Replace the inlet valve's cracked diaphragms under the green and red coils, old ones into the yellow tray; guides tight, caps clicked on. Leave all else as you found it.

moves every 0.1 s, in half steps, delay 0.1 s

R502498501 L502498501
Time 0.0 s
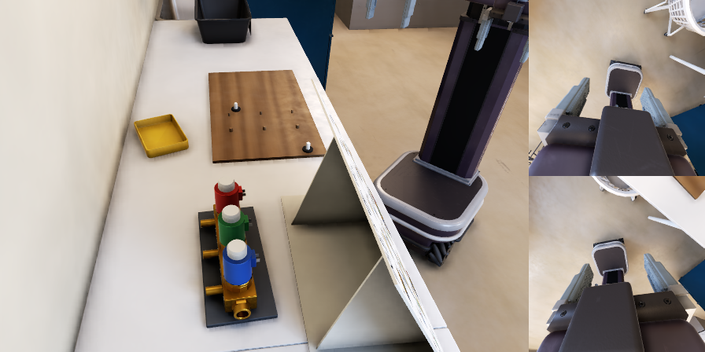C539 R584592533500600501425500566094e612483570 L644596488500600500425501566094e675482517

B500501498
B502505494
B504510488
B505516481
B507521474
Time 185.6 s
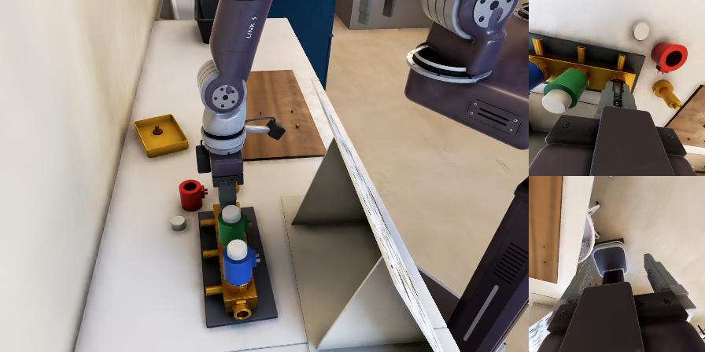C539 R579592537501600500578499563094e612484503 L484627385500600500483500599016e513506393

hold
hold
hold
L502482500
L502466500
L504448500
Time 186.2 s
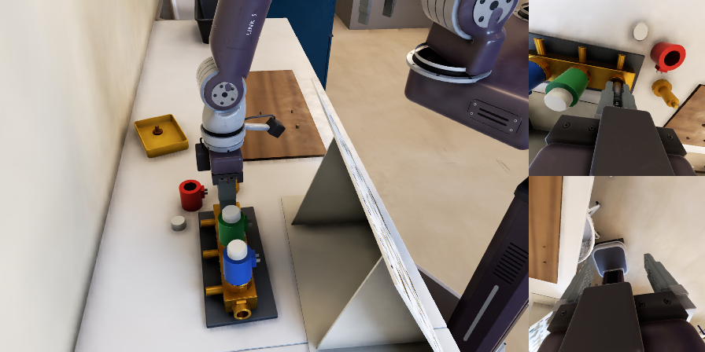C539 R579592537501600500578499563094e612484503 L484624385500600500483500599016e515503393

L502440498
L489452493
L472474485
L449494474
L430508464
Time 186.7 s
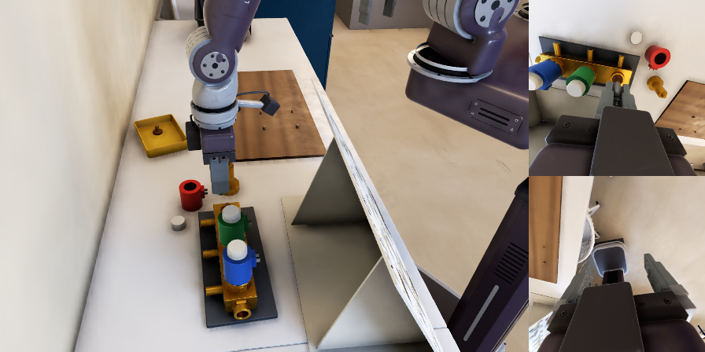C539 R579592537501600500578499563094e612484503 L477615381501600500483500599016e516499392

L426530461
L432552464
L449572472500500504500
L466582482
L483576490
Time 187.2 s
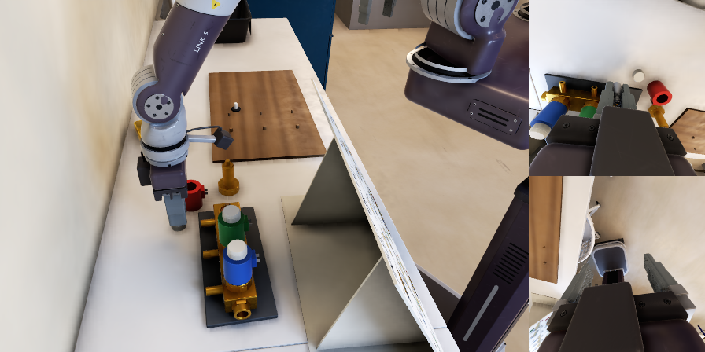C539 R579592537501600500578499563094e612484503 L462632374501600500483500599016e506518387

L495558495
L500536500
L502520500
L504508500
hold
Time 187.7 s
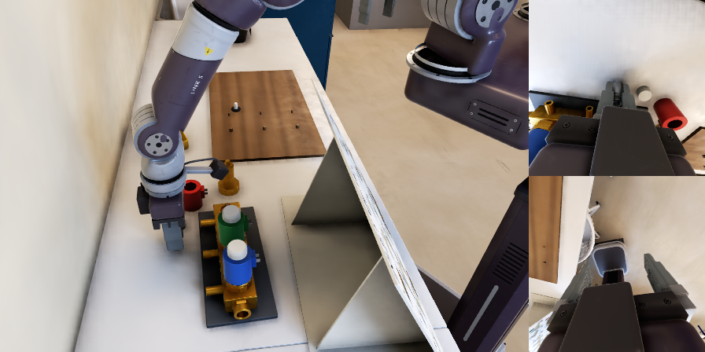C539 R579592537501600500578499563094e612484503 L462640374500600500483500599016e504527386

hold
hold
L502498500500500500515
L502498500500500500514
hold
hold
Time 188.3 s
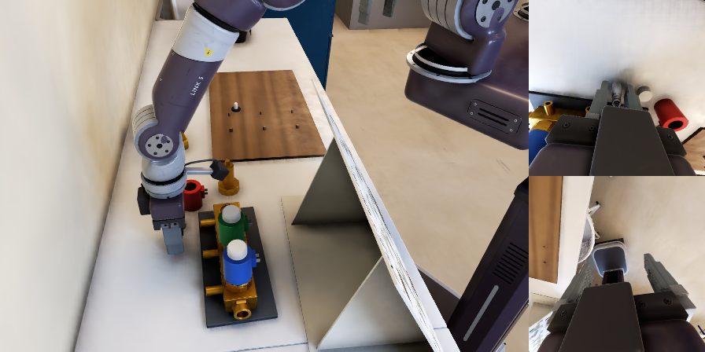C539 R579592537501600500578499563094e612484503 L462640374500600500483500599030e504527386

L502488500
L504472500
L506450501
L512426503
L525412511500500500494
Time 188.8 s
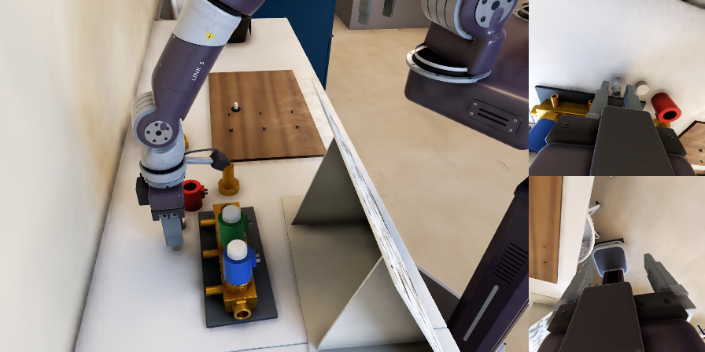C539 R579592537501600500578499563094e612484503 L463628374499600500483500599028e506518387

L540410519
L557420529
L572436537
L574456537
L569476532
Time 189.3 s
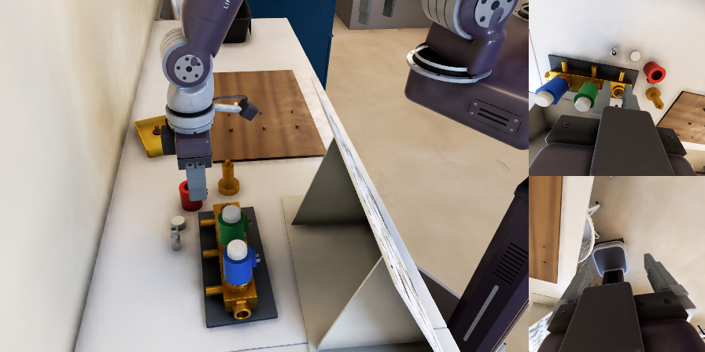C539 R579592537501600500578499563094e612484503 L477612381499600499483501599024e517498392

L554490524
L536496516
L521498509
hold
hold
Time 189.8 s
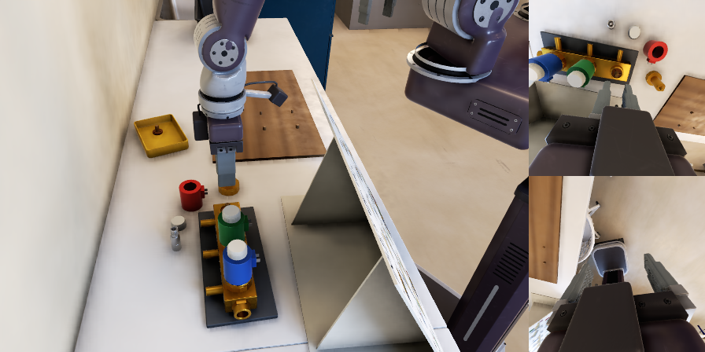C539 R579592537501600500578499563094e612484503 L484611385500600500483500599024e520494394

hold
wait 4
L502516500
L502540498
L504562498
L502570498500500500500
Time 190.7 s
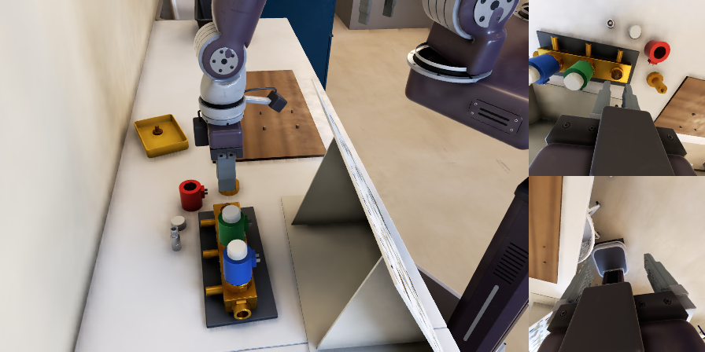C539 R579592537501600500578499563094e612484503 L484617385500600500483500599024e517500393

L502558500
L504536500
L504514500
hold
hold
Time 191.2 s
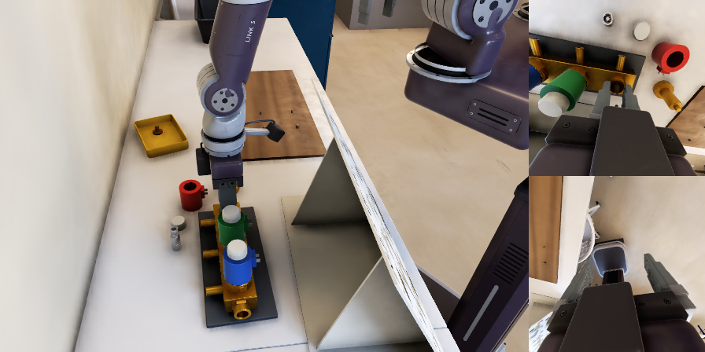C539 R579592537501600500578499563094e612484503 L484628385500600500483500599024e513507393

L502498498500500500483
hold
hold
hold
L502498500500500502497
hold
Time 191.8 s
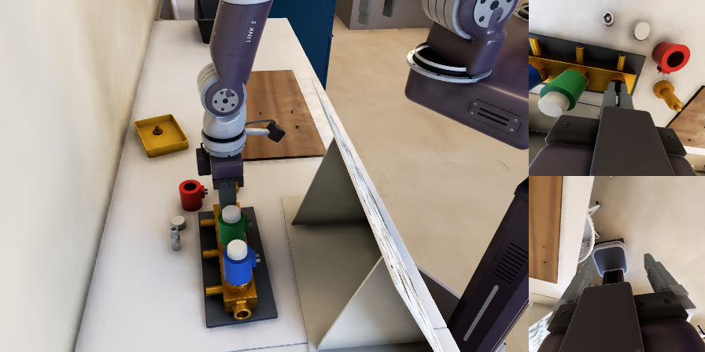C539 R579592537501600500578499563094e612484503 L485628385500600500483500599009e513507392

L502498500500500500500
hold
hold
L502482500
L500466502
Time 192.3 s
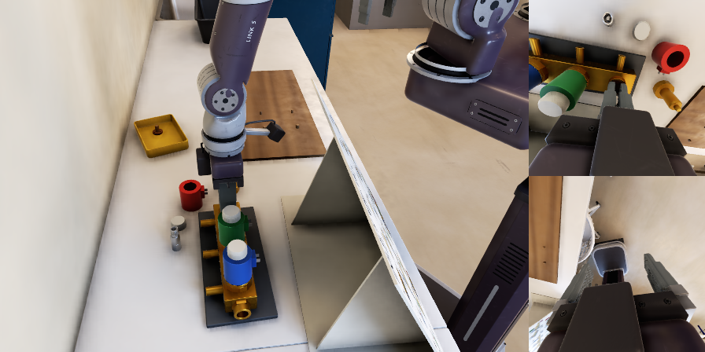C539 R579592537501600500578499563094e612484503 L484628385500600500483500599009e513506393

L492458517
L480460536
L464468564
L450478587502500502500
L444488598504500504500
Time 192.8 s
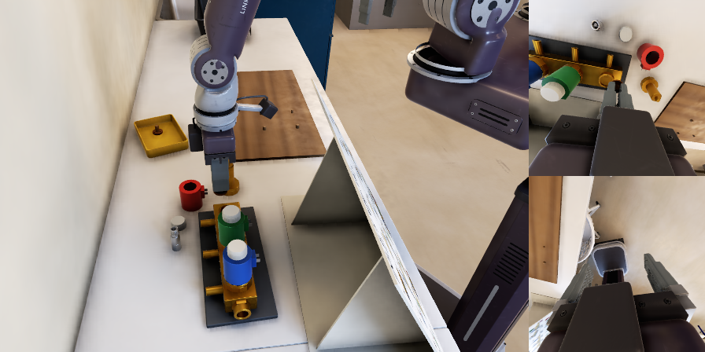C539 R579592537501600500578499563094e612484503 L478619395500600499483500599009e513501402

L442492600503500506500
L442494600503500508500
L442496598505500509500
L442498600505500509500
L440498600505500509500
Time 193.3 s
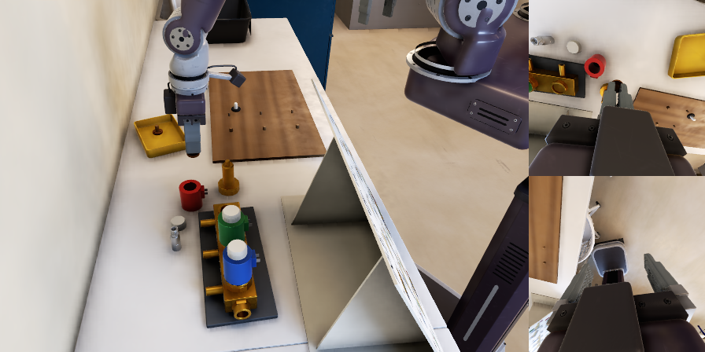C539 R579592537501600500578499563094e612483503 L463618421494600501483498598009e509506417

L440500602505502509500
L440502600505502509500
L442510600
L445522594504500504500
L457538576
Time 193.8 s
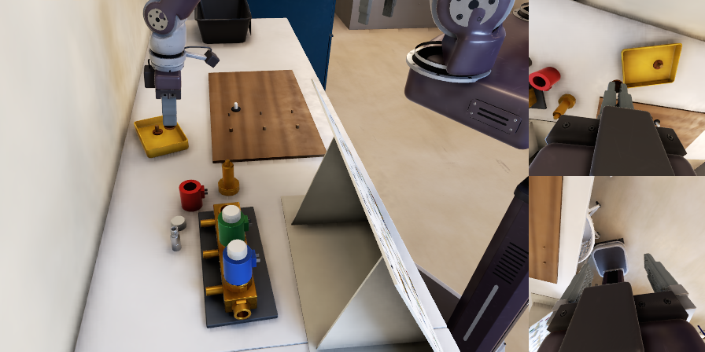C539 R579592537501600500578499563094e612483503 L447619447489599504483495598009e504520430

L470546553
L485540526
L495528509
L500514500
hold
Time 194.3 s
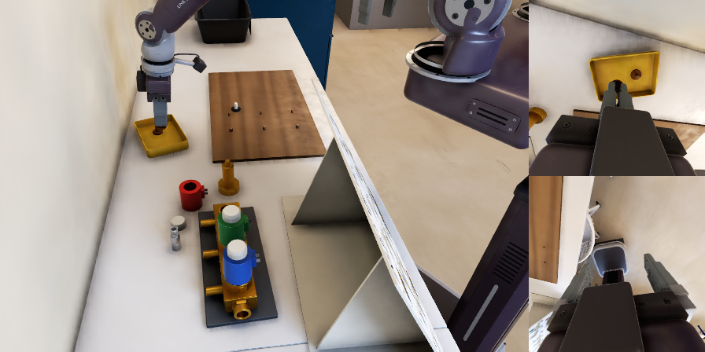C539 R579592537501600500578499563094e612483503 L441629457489599504483494598009e502533434

L502498498500500502500
hold
hold
hold
hold
L502512500
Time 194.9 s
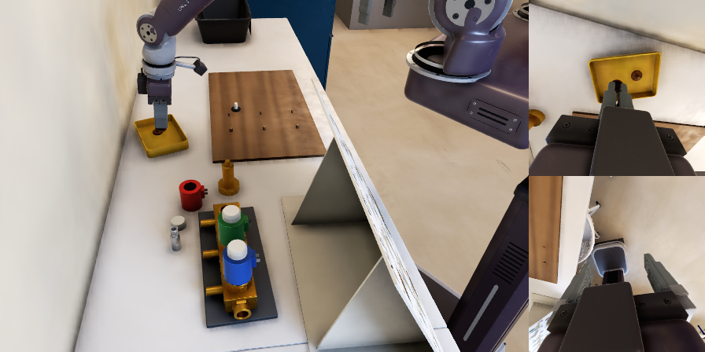C539 R579592537501600500578499563094e612483503 L441629457488599504483494598009e502533434

L502526498
L502536498
L500534498
L502526500
L502516500
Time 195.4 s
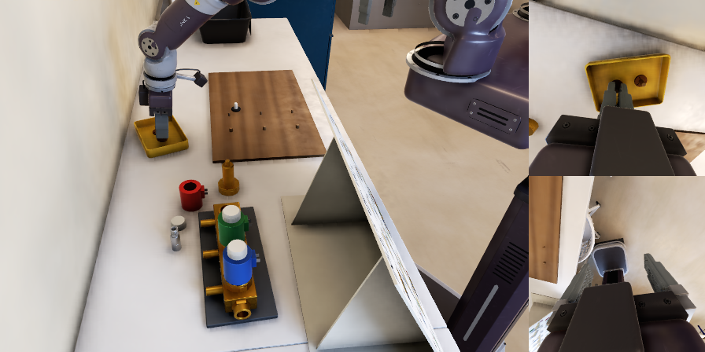C539 R579592537501600500578499563094e612483503 L440638456488599504483494598009e502540434

L504506500
hold
hold
L504500498500500500515
hold
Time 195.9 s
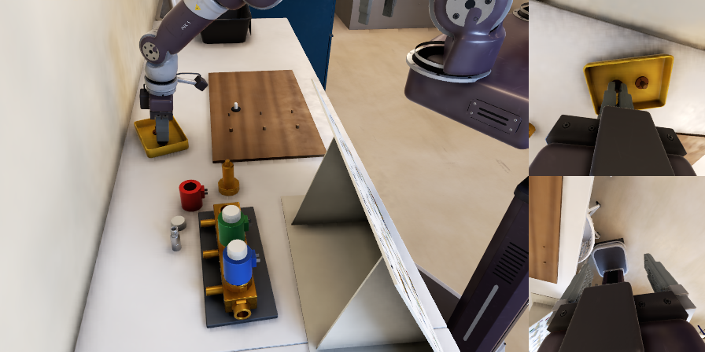C539 R579592537501600500578499563094e612483503 L441638456488599504483494598023e502541434

L502498500
hold
L502492500
L504478498
L504460500
L511448507
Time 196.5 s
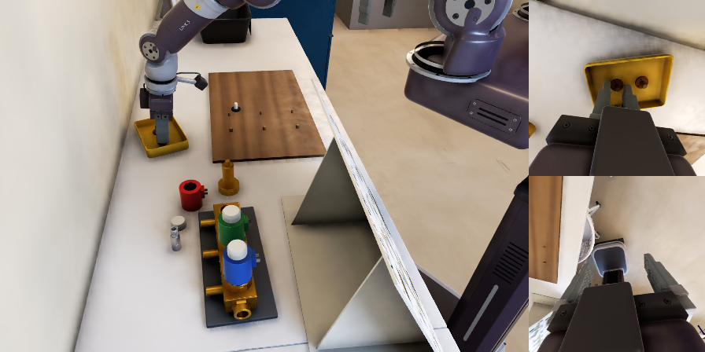C539 R579592537501600500578499563094e612483503 L441636456488599504483494598024e502538434

L522448519
L544458541498500498500
L563470562498500496500
L578482574497500494500
L582488578497500490500
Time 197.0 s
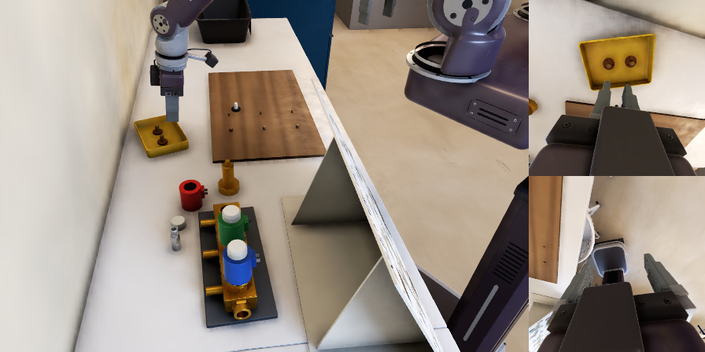C539 R579592537501600500578499563094e612483503 L450626466489599504483494598024e508525442

L583494580497500488500
L583496580497500488500
L581498580497500490500
L580500578497500492500
L569508566499500494500
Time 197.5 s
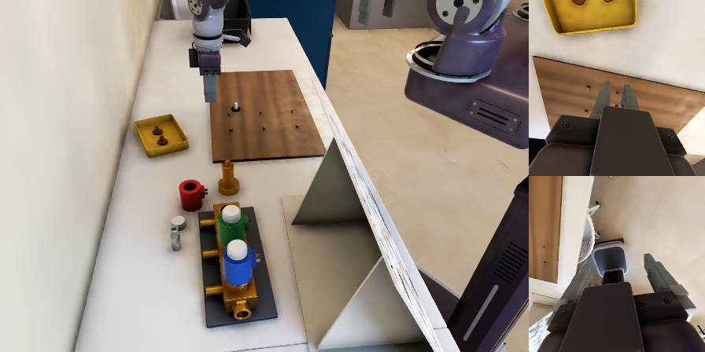C539 R579592537501600500578499563094e612483503 L471625487498600501483499598024e517524455

L554514553
L535518532
L516516514
L506510503
L502504500
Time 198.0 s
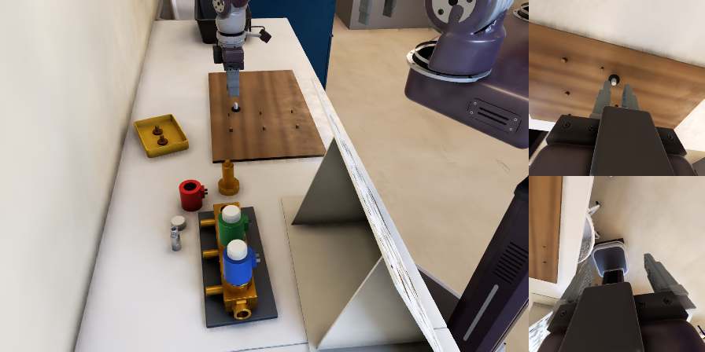C539 R579592537501600500578499563094e612483503 L481629497500600500483500599024e520527460

hold
hold
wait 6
L500498496
hold
L502498498
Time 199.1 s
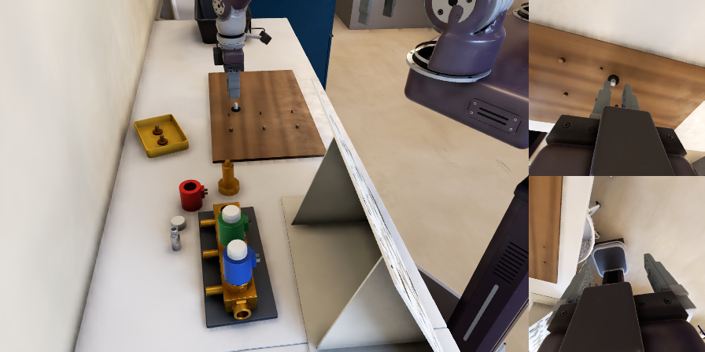C539 R579592537501600500578499563094e612483503 L480630497500600500483500599024e520527460

hold
L502502498
L507518493
L509534489
L509538491
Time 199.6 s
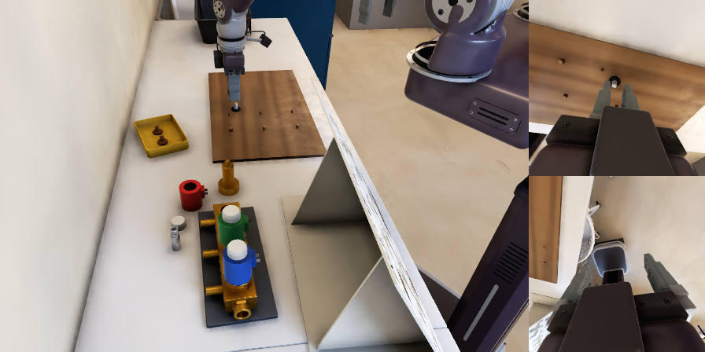C539 R579592537501600500578499563094e612483503 L482634496500600500483500599024e520530460

L504532496
L502516498
L502504498
hold
hold
L502498500500500500484
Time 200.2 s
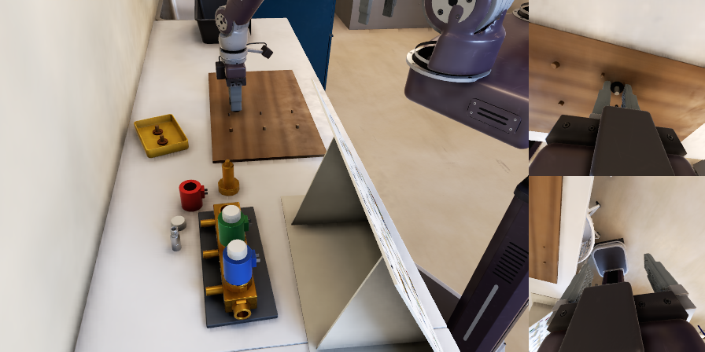C539 R579592537501600500578499563094e612483503 L482638496500600500483500599024e520533460

hold
hold
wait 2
L500498498500500500497
hold
hold
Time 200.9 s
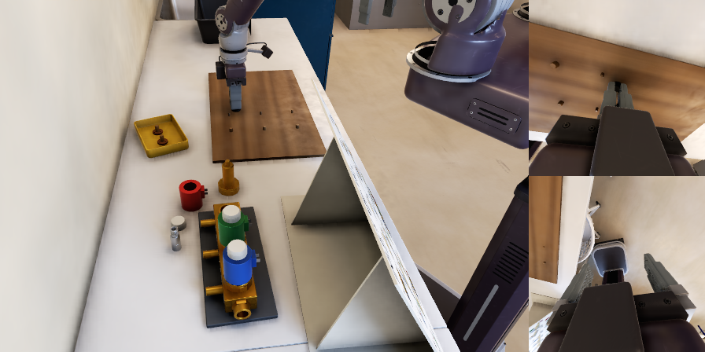C539 R579592537501600500578499563094e612483503 L482638496500600500483500599009e519533460

hold
L502480498
L503460492
L503438474
L503426454
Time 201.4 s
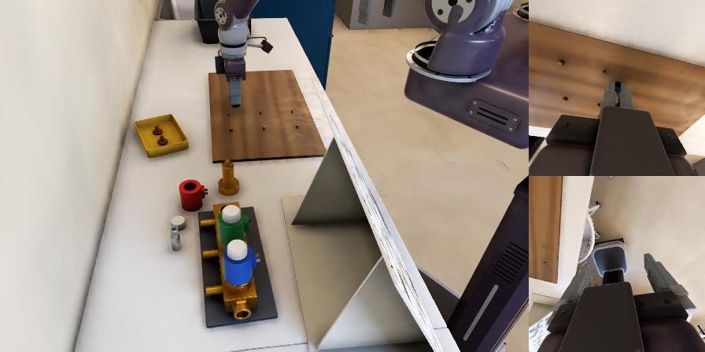C539 R579592537501600500578499563094e612483503 L482629493500600501483499599009e520526459

L504428432
L504440412
L503454402
L504462396
L504472394
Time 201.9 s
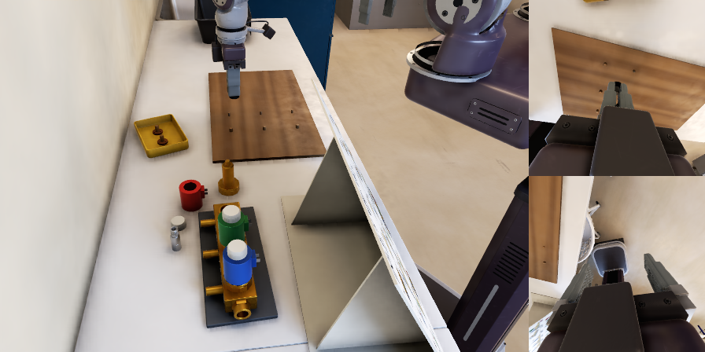C539 R579592537501600500578500563094e612483503 L482617472500600501483499599009e520506446

L505478392
L505482392
L505484390
L505488390
L505490392
